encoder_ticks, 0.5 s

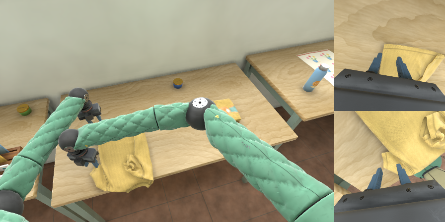R joints 79 -8 -100 74 -97 83 108, 687 342 879, -3 -7 -100, -41 -91 7, 40. L joints 62 37 -65 71 72 -86 29, 940 311 867, 0 -11 -99, 0 -99 11, 40. Torso joints 754. Base. Camera 219 112 1725, 62 -18 -77, -27 -96 0
2948,1956,910,2886,940,2988,3272,40,2755,2472,1306,2859,2867,1071,2382,40,754,0,0,2048

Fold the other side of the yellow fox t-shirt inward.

2928,1943,906,2855,931,2973,3348,40,2748,2468,1295,2849,2844,1079,2381,40,754,0,0,2048
